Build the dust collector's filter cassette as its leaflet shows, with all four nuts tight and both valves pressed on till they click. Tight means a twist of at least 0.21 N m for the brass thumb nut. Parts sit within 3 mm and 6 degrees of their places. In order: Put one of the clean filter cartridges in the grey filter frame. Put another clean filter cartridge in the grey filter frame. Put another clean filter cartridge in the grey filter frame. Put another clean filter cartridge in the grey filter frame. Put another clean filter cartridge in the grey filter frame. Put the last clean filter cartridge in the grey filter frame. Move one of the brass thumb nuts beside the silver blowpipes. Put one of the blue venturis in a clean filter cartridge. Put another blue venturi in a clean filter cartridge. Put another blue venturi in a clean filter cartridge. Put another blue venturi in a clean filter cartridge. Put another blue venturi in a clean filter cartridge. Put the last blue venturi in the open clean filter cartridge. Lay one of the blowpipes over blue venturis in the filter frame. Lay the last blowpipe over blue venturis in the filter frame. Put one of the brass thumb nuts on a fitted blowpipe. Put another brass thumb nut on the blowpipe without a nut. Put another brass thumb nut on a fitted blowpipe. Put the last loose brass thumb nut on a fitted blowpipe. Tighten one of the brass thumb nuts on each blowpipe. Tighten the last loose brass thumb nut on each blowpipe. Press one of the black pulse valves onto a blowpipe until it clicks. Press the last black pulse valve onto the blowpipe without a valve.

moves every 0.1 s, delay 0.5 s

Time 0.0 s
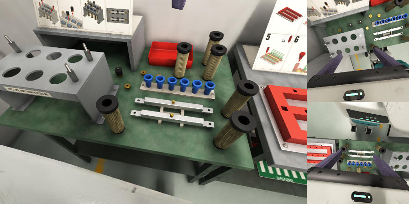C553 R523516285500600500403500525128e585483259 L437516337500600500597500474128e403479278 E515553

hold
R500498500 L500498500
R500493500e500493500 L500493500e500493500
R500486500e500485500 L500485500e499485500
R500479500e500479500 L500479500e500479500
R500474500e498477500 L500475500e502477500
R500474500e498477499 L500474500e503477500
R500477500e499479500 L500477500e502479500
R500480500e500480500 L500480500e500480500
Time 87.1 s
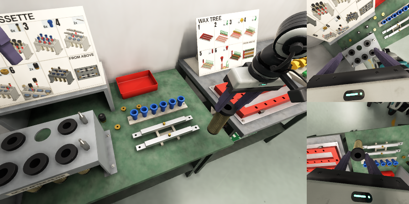C549 R562595323499598518400500491057e622519265 L407547317500600500600500495128e379494249 E503549

B500500515
B500500527
R499500500 L499500499 B500500538
B500500548
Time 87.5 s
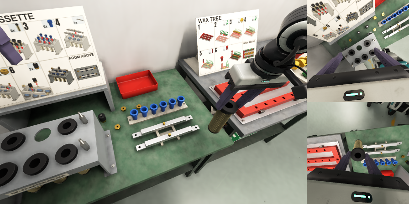C549 R562594323499598518400500491057e622518264 L407547317500600500600500495128e379494249 E503549

R499499500 L499500499 B500500556
R499499500 B500500563
L499500500 B500500569
L499500500 B500500574
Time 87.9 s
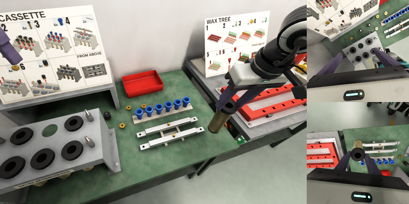C549 R562594323499598518400500491057e622518263 L407547317500600500600500495128e379494251 E503549

R499500500 B500500577
B500500578
L500500499 B500500578
R500499500 B500500575
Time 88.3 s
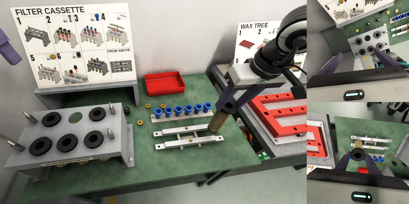C549 R562594323499598517400500491057e623518261 L407547317500600500600500495128e380495252 E503549

B500500571
B500500566
B500500559
R501500500 B500500551
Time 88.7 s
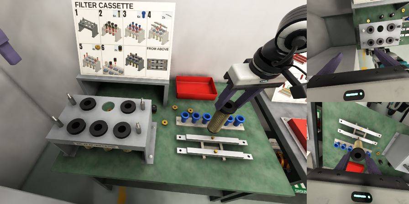C549 R562594323499598517400500491057e623518261 L407547317500600500600500495128e380495253 E503549

B500500542
L501500501 B500500531
B500500520
R501499499500500501500 B500500509
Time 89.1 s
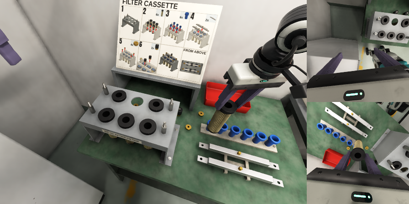C549 R562594323499598517400501491057e622518262 L407547317500600500600500495128e379495252 E503549

R502500499 L501500501
hold
R500500500 L501500500
hold
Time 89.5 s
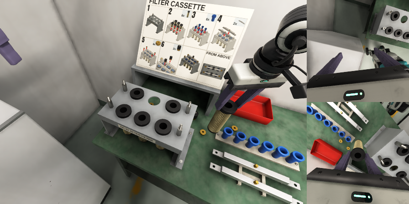C549 R562594323499598518400501491057e622518264 L407547317500600500600500495128e379495250 E503549

hold
hold
R499484500500499500500
R498467500500498500500
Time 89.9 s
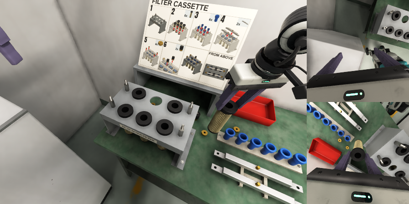C549 R562594323498598518400500491057e622518264 L407547318500600500600500495128e379494249 E503549

R496455501500497500500
R493451503500496500500
R488450504500496499500e487477504
R483452505500496499500e483475507
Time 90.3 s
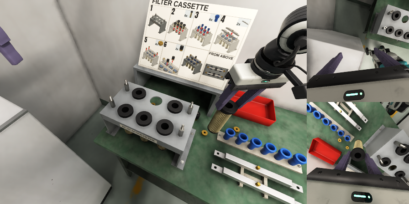C549 R562593323498598517400500491057e622518264 L407547317500600500600500495128e379494249 E503549

R476456508501496500500e478477512
R469461510501496501500e473479515
R462469512500496500500
R457477514500497500500
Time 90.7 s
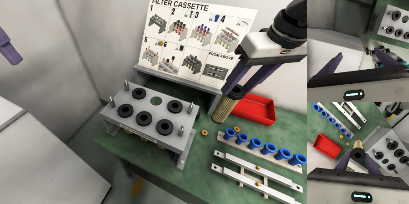C549 R560574324497598517401500486057e620513264 L407547317500600500600500495128e379494249 E503549

R452486516501497500500
R451494516501496500500
R451499516501496501500e459494520
R451502516501496501500e458496518
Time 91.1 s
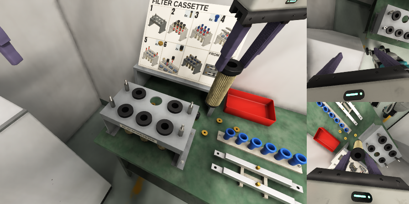C549 R548555327496598517402500480057e611502268 L407547317500600500600500495128e379494250 E503549

R451505516501496500500e456500517
R452508515501496500500e456504515
R462514512501497501500
R474519509501498501500
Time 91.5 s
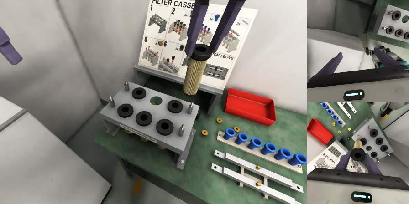C549 R528550334496599516403500474057e593497279 L407547317500600500600500495128e379494249 E503549

R487519505
R497517501
R500510500
hold
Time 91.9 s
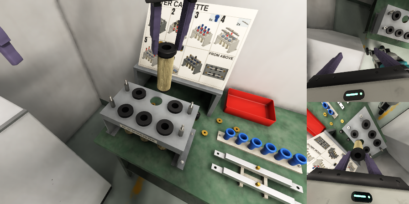C549 R507553340495599516405500469057e573497286 L407547317500600500600500495128e379494249 E503549

hold
hold
R501510500499500499500
R503520500498500499500
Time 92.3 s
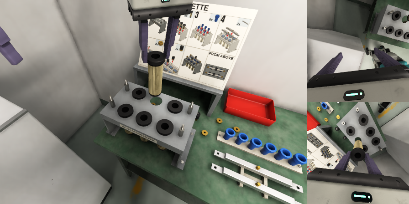C549 R502561342494598517405500468057e568501289 L407547317500600500600500495128e379494249 E503549

R502525500498499500500
R502526500498500500500
R502529500
R500533500e502511504
R500539500e502513505
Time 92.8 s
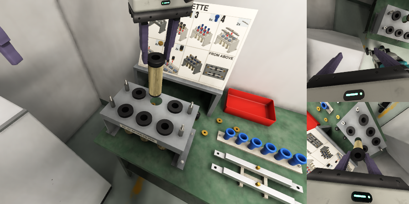C549 R502563342495598517405500468057e568502290 L407547317500600500600500495128e379494250 E503549

R500545500e501518507
R500547500e501520507
R500546499
R500538500
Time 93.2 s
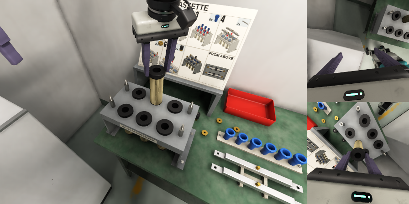C549 R503575342495599514405500468057e569507292 L407547317500600500600500495128e379494249 E503549

R500529500500500500514
R500517500500500500513
R500507500
hold
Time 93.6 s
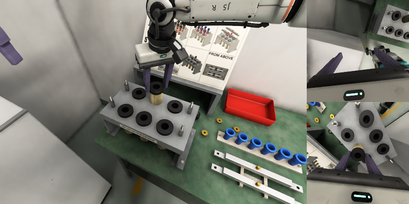C549 R503594342495599514405500468057e570515295 L407547317500600500600500495128e379494249 E503549

hold
R500500499
hold
hold
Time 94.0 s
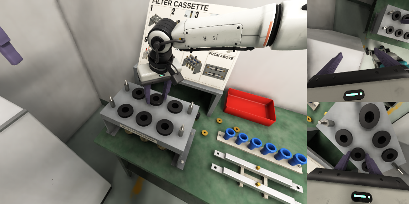C549 R503607342495599514405500468069e569521297 L407547317500600500600500495128e379494249 E503549

hold
R500490500
R500479500
R500470500
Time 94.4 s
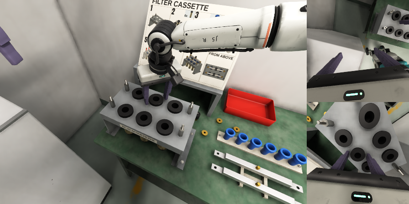C549 R503607342495599514405500468070e569522297 L407547317500600500600500495128e379494249 E503549

R501467500
R500470501
R500477500
R500488500
R500496501
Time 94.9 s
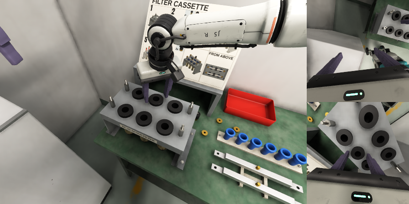C549 R502603342495599514405500468070e570519296 L407547317500600500600500495128e379494249 E503549

R500500500
hold
B500500501
B500500509
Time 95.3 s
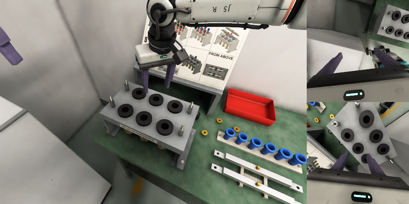C549 R503590342495599514405500468070e570514295 L407547317500600500600500495128e379494249 E503549

B500500525
R498500500 L499500499 B500500542
L498500499 B500500555
L498500499 B500500563
R500499500500499500500 B500500565
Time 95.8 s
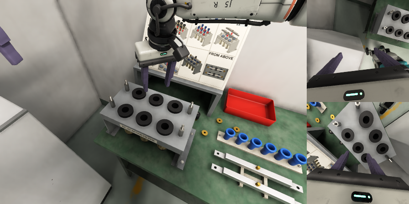C549 R503589342495599514405500468070e570514295 L407547317500600500600500495128e379494249 E503549

R500499500 B500500561
B500500551
B500500537
B500500521
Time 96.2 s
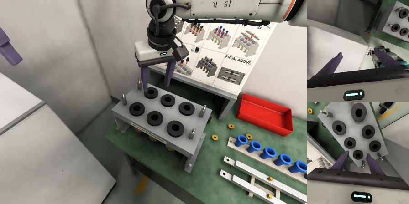C549 R502589342495599514405500468070e570514295 L407547317500600500600500495128e379494249 E503549

R502500500 L502500501
R502501500
hold
hold
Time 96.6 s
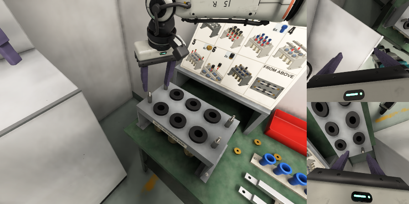C549 R502589342495599514406500467070e570514295 L407547317500600500600500495128e379495249 E503549

hold
R509499503499505500500
R519498507499511499478
R525497509499514499500
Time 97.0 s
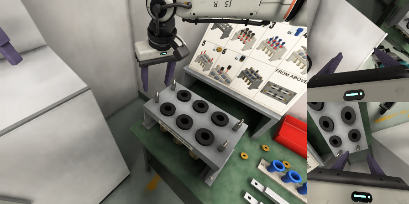C549 R503589342495599514406500467070e570514295 L407547317500600500600500495128e379495249 E503549

R528497509498516499500
R530498510497517500500
R529498510497517500500
R529499510498517500500
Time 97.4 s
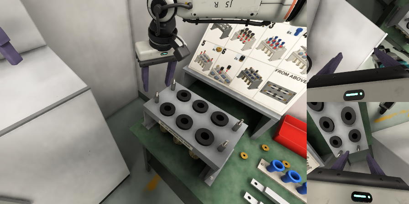C549 R504589342495599513405500470070e571514295 L407547317500600500600500495128e379494249 E503549

R529500510498517500500
R530501510498517500500
R530502510498517500500
R529503510498516500500
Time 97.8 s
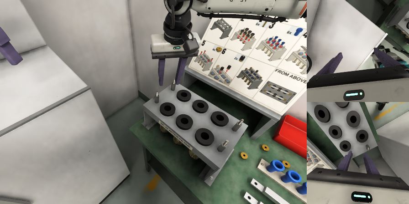C549 R516588347499599511400500493048e576513294 L407547317500600500600500495128e379494249 E503549

R528504510498516500500e505501499
R528506510498517501500
R527508509498517501500
R525514508498517501500
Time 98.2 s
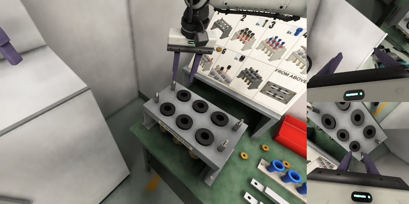C549 R529588351501600508402500519048e581514293 L407547317500600500600500495128e379494249 E503549

R522518508498517501500
R516522506499516501500
R510524503499514501500
R504521502499509500500
